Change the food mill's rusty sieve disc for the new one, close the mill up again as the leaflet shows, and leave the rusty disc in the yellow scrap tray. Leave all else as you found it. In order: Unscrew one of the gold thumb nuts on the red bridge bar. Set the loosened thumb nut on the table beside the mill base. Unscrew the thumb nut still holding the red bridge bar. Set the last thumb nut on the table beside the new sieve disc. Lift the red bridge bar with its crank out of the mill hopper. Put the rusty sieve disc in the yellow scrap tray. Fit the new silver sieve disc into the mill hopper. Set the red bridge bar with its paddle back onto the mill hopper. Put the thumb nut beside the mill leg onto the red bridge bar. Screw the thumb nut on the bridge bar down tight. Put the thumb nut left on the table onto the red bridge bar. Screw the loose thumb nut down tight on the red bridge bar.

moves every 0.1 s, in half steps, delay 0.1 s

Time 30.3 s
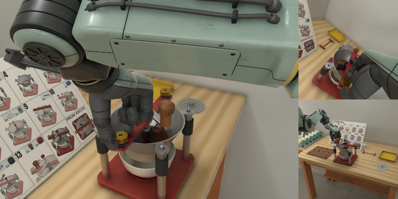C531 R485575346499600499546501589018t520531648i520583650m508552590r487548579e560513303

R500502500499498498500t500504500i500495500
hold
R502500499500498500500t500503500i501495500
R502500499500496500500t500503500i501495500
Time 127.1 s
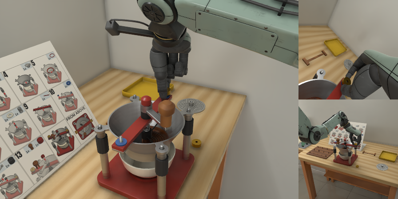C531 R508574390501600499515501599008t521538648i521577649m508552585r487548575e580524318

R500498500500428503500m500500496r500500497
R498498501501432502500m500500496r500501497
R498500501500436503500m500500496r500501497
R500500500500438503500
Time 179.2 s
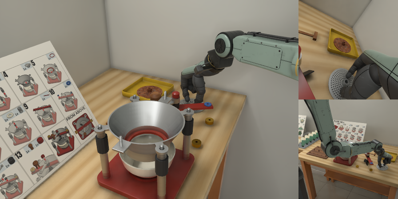C531 R535615446500600499451501587015t520532648i521581650m508553589r486548580e591539348

hold
R500500500500500500500i500495500
Rt500503500i501495500
Rt500503500i501495500
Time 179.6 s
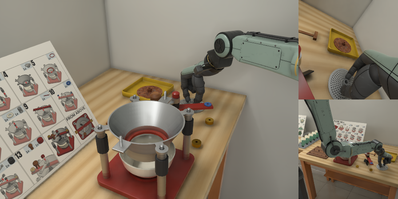C531 R534615446501600499450501587009t520536648i521575650m508553589r486548580e591539348

Rt500503500i501495500
Rt499503500i500495500
Rt500501500i500498499
R501502498t500505499i501495498m500500498r500500498
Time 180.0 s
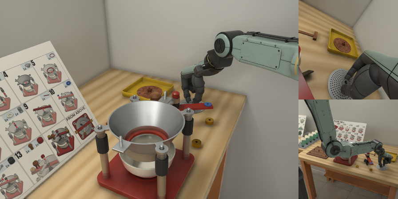C531 R534615446501600499450501587005t520538649i521571651m508553589r486548580e591539348

Rt501509497i502491496m500499496r500500496
R502500501t501509497
R502486501t501510497i501491497m500500496r500500496
R501472503i501491498m500500496r500500497
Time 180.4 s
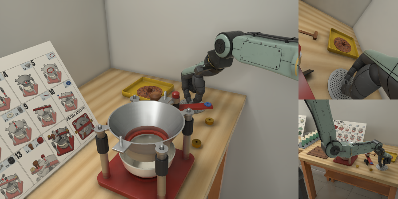C531 R535615446501600499450501587003t520539648i522570649m508552586r486548576e591539348

R499470502m500500496r500500497
R500476500m500500496r500501497
R500486500
Rm500500496r500501497
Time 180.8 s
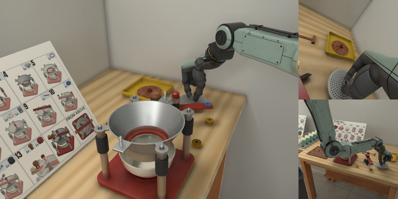C531 R535609446501600499450501587003t519539648i522570650m508552581r486549572e592539347

hold
Rm500501497r500501497
R500494500
R500472500
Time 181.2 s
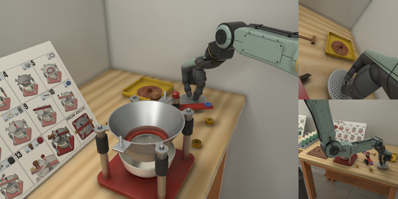C531 R535609446501600499450501587003t519539648i522570650m508553577r486550568e592539347

R501444498t502509498m500501499r500501499
R501412498
R499392497
R498382499
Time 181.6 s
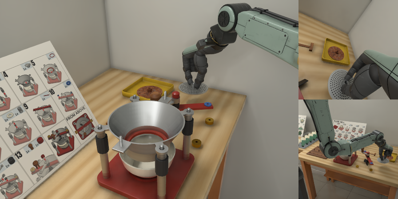C531 R535594446500600500450501587004t519539648i522570650m508554576r486551567e592539346

R500382500
R498386499
R496396500
R496418500
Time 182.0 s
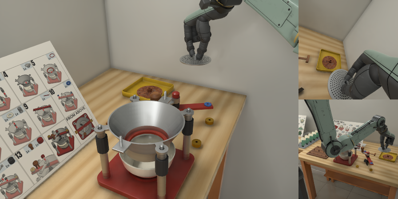C531 R535569446500600500451500587004t519539648i522570650m508554576r486551567e591539348

R497446501
R499472502
hold
hold
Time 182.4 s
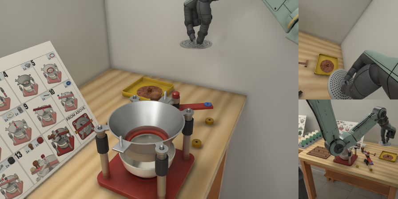C531 R534559446501600499450501587004t519539648i522570650m508554576r486551567e589538353

hold
B497500503
B489500510
B478500521
R501494494 B466499532
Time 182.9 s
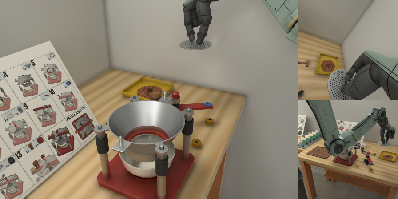C531 R534560444501600499449502586004t519539648i522570650m508554576r486551567e589538351

B457498541
R503494492 B450498546
R501498496t503509497 B446498549
B445497550
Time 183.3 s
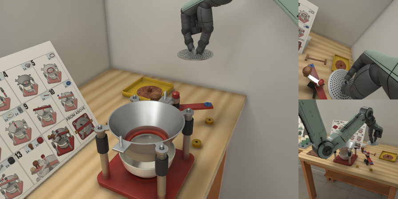C531 R530559419501600499440501580004t520539648i522570650m508554576r486551567e596538334

B447497549
B451498543
B458498537
B468499530
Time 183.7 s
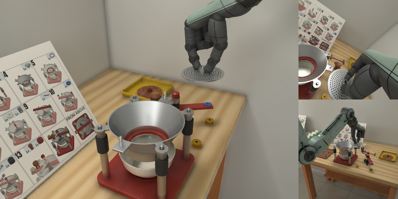C531 R530559387501600499428501570004t521539648i522570650m508554576r486551567e608538313

R497502506 B478499519
R497504508 B490499508
R498504507
hold
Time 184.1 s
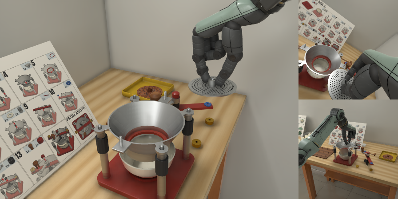C531 R532559373501600500424501565004t521539648i522570650m508554576r486551567e614538305

hold
hold
hold
hold
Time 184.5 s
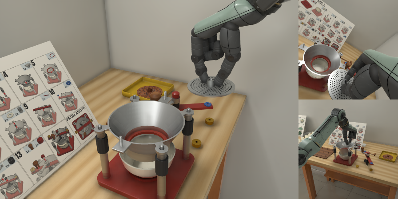C531 R532559374501600499424501565004t521539648i522570650m508554576r486551567e614538305

hold
R476506497500496500500 B500500500
R452512491500494500500
R430518490500490500500
